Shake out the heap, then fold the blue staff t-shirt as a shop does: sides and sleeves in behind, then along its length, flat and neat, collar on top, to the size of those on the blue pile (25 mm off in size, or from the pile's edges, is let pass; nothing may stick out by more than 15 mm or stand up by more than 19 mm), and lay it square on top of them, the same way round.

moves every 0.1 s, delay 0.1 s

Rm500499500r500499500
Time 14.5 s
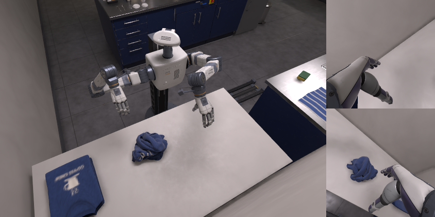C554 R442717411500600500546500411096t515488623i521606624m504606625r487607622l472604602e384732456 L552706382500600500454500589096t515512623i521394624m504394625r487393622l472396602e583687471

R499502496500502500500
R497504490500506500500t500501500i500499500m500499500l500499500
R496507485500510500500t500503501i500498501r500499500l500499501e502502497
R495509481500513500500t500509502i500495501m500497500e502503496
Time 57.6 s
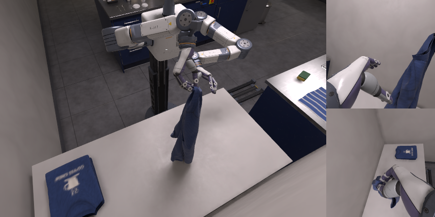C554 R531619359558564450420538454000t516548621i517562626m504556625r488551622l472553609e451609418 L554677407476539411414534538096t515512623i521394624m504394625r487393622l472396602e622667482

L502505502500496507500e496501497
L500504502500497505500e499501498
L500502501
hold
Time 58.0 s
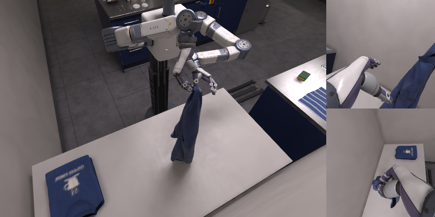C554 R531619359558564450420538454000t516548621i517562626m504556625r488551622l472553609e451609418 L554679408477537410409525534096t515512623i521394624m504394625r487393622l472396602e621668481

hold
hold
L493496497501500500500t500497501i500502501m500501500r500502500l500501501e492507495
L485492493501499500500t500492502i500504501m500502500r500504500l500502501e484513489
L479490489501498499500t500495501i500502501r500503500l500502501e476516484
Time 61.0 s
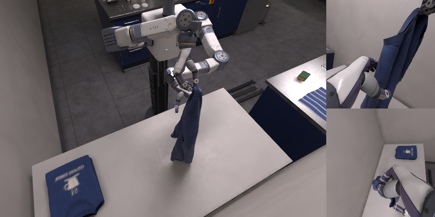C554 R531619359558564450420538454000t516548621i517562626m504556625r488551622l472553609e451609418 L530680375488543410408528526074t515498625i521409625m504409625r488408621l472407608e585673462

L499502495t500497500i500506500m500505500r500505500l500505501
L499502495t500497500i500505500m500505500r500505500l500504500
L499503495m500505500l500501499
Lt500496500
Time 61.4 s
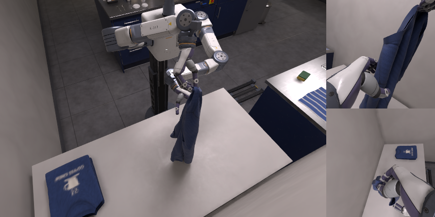C554 R531619359558564450420538454000t516548621i517562626m504556625r488551622l472553609e451609418 L529681373488543410408528526063t515493625i521416625m504414625r488415621l473416611e584673461

Lt500496500i500503500m500501500r500505500l499503498
L500500500t500489500i500507500m500503500r500506500
Lt500496500i500503500m500504500r500502500l499497498
Lt500492499i500505500m500504500r500504500l500502499
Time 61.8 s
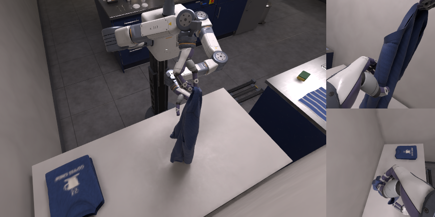C554 R531619359558564450420538454000t516548621i517562626m504556625r488551622l472553609e451609418 L529681372488543410408528526053t515487625i521420625m504418625r488421622l473421610e583674461

Lt500499500i500502500m500504500r500502500l500502500
Lt500492499i500505500r500505500l500507500
Lt501484497i500509499m500505499r500505500l500505500
Lt501484497i500509499m500505499r500505500l500505500
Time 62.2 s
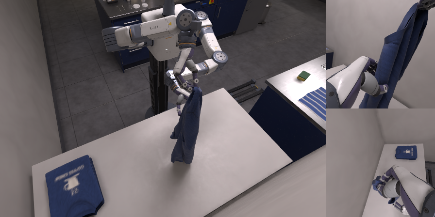C554 R531619359558564450420538454000t516548621i517562626m504556625r488551622l472553609e451609418 L529681372488543410408528526042t515480624i521425625m504423625r488424622l472422609e583674461

Lt501487497i500509499m500506499r500505500l500505500
Lt500496500i500504500r500505500l500505500
Lt499498500i500503500m500504500r500505500l500505500
Lt499502501r500505500l500505500
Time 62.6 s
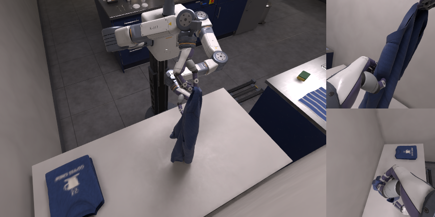C554 R531619359558564450420538454000t516548621i517562626m504556625r488551622l472553609e451609418 L529681372488543410408528526016t517464621i521436624m504429624r488431622l472429609e583674461

Lt500496499i500504499m500504500r500504500l500504500
Lr500503500l500503500
Lt501489496i500507498m500505499l500502500
Lt501485494i500509497m500506498r500502500l500502500
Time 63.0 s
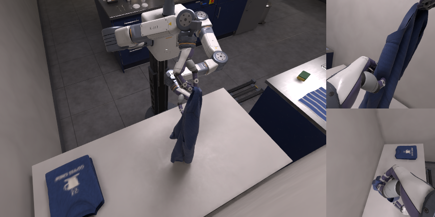C554 R531619359558564450420538454000t516548621i517562626m504556625r488551622l472553609e451609418 L529681372488543410408528526010t516461621i521439624m504433624r488437622l472435609e583674461

Lt502480491i499512496m500508498r500502500l500502500
Lt503480490i499513495m500506498r500502500l500502500
Lt503480490i499515495m500506499r500503500l500503500
Lt503480489i500516494r500503500l500503500
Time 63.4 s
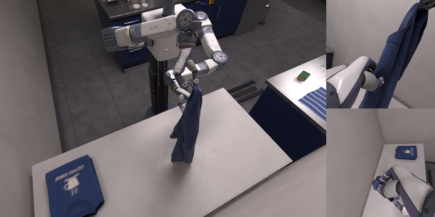C554 R531619359558564450420538454000t516548621i517562626m504556625r488551622l472553609e451609418 L529681372488543410408528526000t516455619i520441624m504440623r488439622l472437609e583674461

Lt503479489i500517494m500506498r500503500l501503500
Lt503478488i499518493m500507498r500503500l501503500
hold
Lt503478488i498519493m501508498r500502500l500502500
Lt503477488
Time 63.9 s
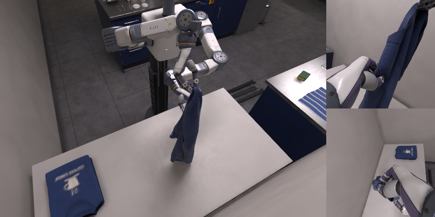C554 R531619359558564450420538454000t516548621i517562626m504556625r488551622l472553609e451609418 L529681372488543410408528526000t516454620i522441625m504441624r488444622l473442609e583674461

Li498520492r500502500l500502500
Lt503478488m500508497r500502500l500502500
Li495520491m500509496r500502500l500502500
Lt503478487r500502500
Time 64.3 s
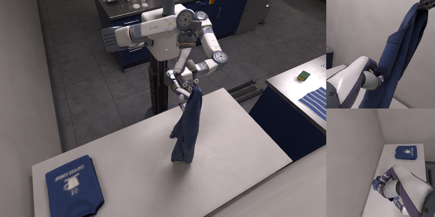C554 R531619359558564450420538454000t516548621i517562626m504556625r488551622l472553609e451609418 L529681372488543410408528526000t516451619i524442625m504442625r488446622l473444609e583674461

Lt504478488i498521491l500501500
hold
hold
hold
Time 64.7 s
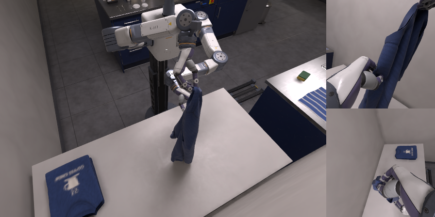C554 R531619359558564450420538454000t516548621i517562626m504556625r488551622l472553609e451609418 L529681372488543410407528526000t514451620i519441625m504441625r488448622l472445609e583674461

hold
hold
hold
hold
hold
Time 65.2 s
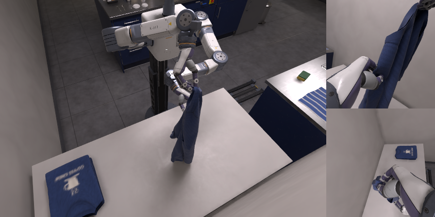C554 R531619359558564450420538454000t516548621i517562626m504556625r488551622l472553609e451609418 L529681372488543410408528526000t514451620i519441625m504441625r488448622l472445609e583674461

L506498506500500498500
R500500501 L513496511500501497500e518495504
L518494516500502496500e525493506
R500501502e498496503 L521492518501503495500e528492508
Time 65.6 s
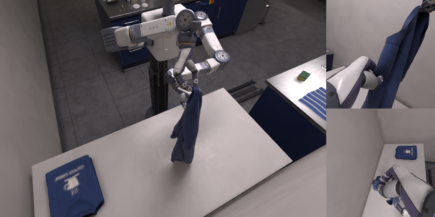C554 R531619359559564450420538454000t516548621i517562626m504556625r488551622l472553609e451609418 L532680375488543411409530527000t514451620i519441625m504441625r488448622l472445609e586673462

Re498494505 L522490519501503494500e529492509
R499501502 L523488519501503494500e529490510
L523486520501503494500e531488512
R499502501 L524485520501503493500e532486514
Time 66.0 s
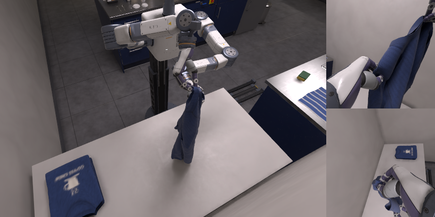C554 R531620360559564450420538454000t516548621i517562626m504556625r488551622l472553609e450608419 L541676383488545412412537531000t514451620i519441625m504441625r488448622l472445609e598670466

R499502501 L525482519501503493500
R499503501 L525481518501503492500
R499503502 L524478517501504492500
R499503502 L523477515502504492500e527480518
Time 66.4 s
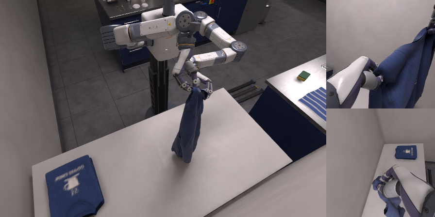C554 R531621360558564450420538454000t516548621i517562626m504556625r488551622l472553609e450608419 L551669390489548413418545535000t514451620i519441625m504441625r488448622l472445609e610664472

R499503502 L521475513502505490500e527474519
R498503502499499501500e496500502 L520473511502506488500
R498503502498498502500 L520470510503506486500
R498503502498498502500 L519467509503506486500
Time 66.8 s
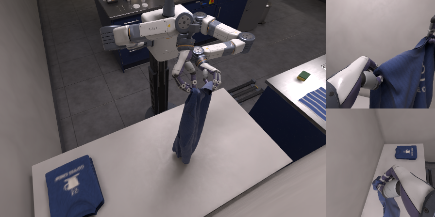C554 R530622361558564450420537453000t516548621i517562626m504556625r488551622l472553609e449609419 L560659396490552415429556543000t514451620i519441625m504441625r488448622l472445609e621655480

R498505503498498502500 L518466509503506486500t505478487
R498505503498498502500 L518462508502506486500e517471525
R498505502498497502500 L517461507502506487500e514470525
R498505502498498501500 L515460506502506487500e513472525
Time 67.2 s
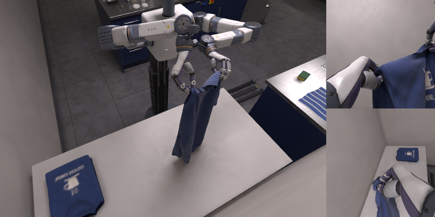C554 R530624362558564450420533450000t516548621i517562626m504556625r488551622l472553609e447609420 L567645399494557418445566550000t514451620i519441625m504441625r488448622l472445609e628643490

R498505502498498501500 L514459505503506487500e510473524
R498505502498498502500 L513460504503505488500e507475521
R498505502499498502500 L512460502502505489500e504477519
R498505502499498501500 L510461501502505489500e502478517
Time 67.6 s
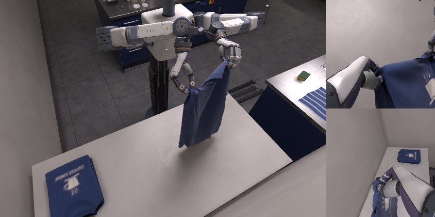C554 R529626363558564450421530446000t516548621i517562626m504556625r488551622l472553609e444610419 L573629401498562421461572557000t514451620i519442625m504441625r488448622l472445609e632632499

R497505502499498501500 L509463500502504490500e500479514
R497504501498499501500 L508465500501504491500
R498504501498499501500 L506469499501504492500
R499504501499499501500 L505474499501503493500
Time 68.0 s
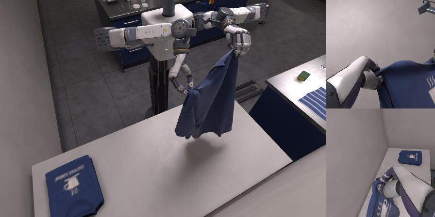C554 R528628363559564450422528444000t516548621i517562626m504556625r488551622l472553609e442610419 L576616401502563423473575561000t514451620i519442625m504441625r488448622l472445609e632624505

L503483499
R499501500 L501493500
hold
hold
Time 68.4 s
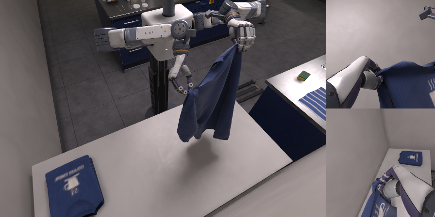C554 R528629364559564450422527443000t516548621i517562626m504556625r488551622l472553609e442611419 L577609401504564423480575562000t514451620i519442625m504441625r488448622l472445609e631621506

hold
hold
hold
hold
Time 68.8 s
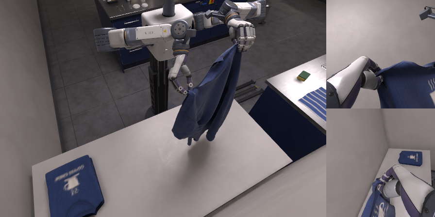C554 R528629364559564450422527443000t516548621i517562626m504556625r488551622l472553609e442611419 L577609401504564423479576562000t514451620i519442625m504441625r488448622l472445609e632621506

hold
hold
hold
hold
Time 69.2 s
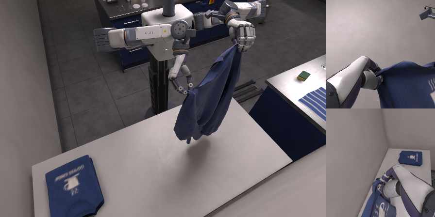C554 R528629364559564450422527443000t516548621i517562626m504556625r488551622l472553609e442611419 L577609401504564423479576562000t514451620i519442625m504441625r488448622l472445609e632621506

hold
hold
hold
hold
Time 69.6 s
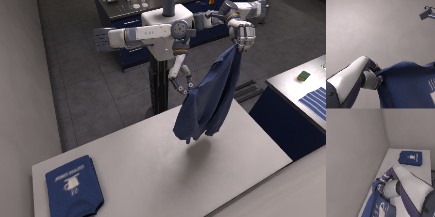C554 R528629364559564450422527443000t516548621i517562626m504556625r488551622l472553609e442611419 L577609401504564423479576562000t514451620i519442625m504441625r488448622l472445609e632621506

hold
hold
hold
hold
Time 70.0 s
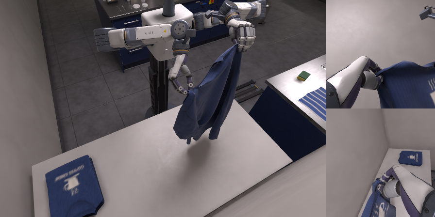C554 R528629364559564450422527443000t516548621i517562626m504556625r488551622l472553609e442611419 L577609401504564423479576562000t514451620i519442625m504441625r488448622l472445609e632621506

hold
hold
hold
hold
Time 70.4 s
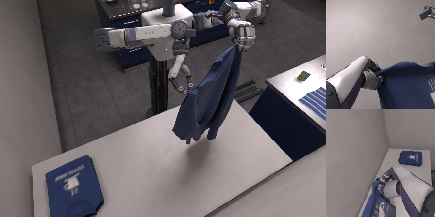C554 R528629364559564450422527443000t516548621i517562626m504556625r488551622l472553609e442611419 L577609401504564423479576562000t514451620i519442625m504441625r488448622l472445609e632621506

R505508504498497501500 L501499501500502499500
R510516507496494502500 L501499501500503498500
R512521509496493503500 L502499500500503498500
R512520509496493503500 L501499500500504499500
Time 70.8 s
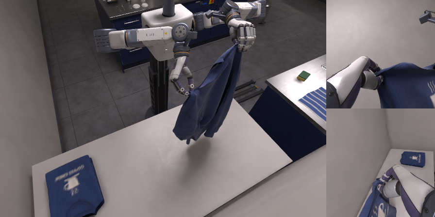C554 R529632365560563451424524440000t516548621i517562626m504556625r488551622l472553609e441612419 L577609401503564423482576563000t514451620i519442625m504441625r488448622l472445609e632621507

R512520509496493503500 L501500500500504499500
R511518509495492502500 L500500501500504498500
R510516508495492502500 L501499501500504498500
R509515507496493502500e499508496 L500499501500504499500
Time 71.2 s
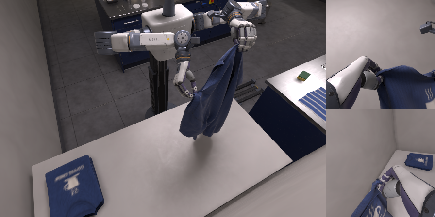C554 R535640369563562453431517430000t517548621i517562626m504556625r488551622l472553609e441613418 L578609401500564423487576564000t514451620i519442625m504441625r488448622l472445609e633622508

R508514506496493503500 L500499500500503499500
R506512505496493503500 L500500500500503498500
R504508503495493503500 L501499500500504498500
R502506502496493502500t503525486i503476491 L501499501499504499500
